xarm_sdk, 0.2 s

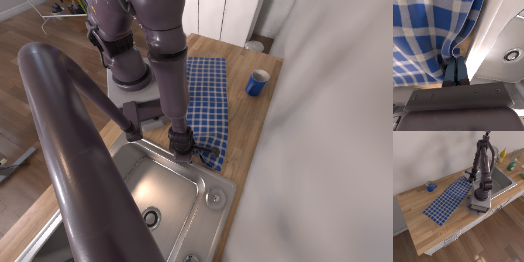R 98 -271 21, 1 2 -100, -36 -93 -2, 3. Camera 90 -421 506, 14 42 -90, 95 -31 0
arm.set_servo_cartesian([98.1, -270.8, 20.7, -178.8, -0.2, -21.1])
arm.set_gripper_position(29)

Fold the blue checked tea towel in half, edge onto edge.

arm.set_servo_cartesian([94.9, -275.3, 19.1, -179.9, -0.1, -20.5])
arm.set_gripper_position(0)
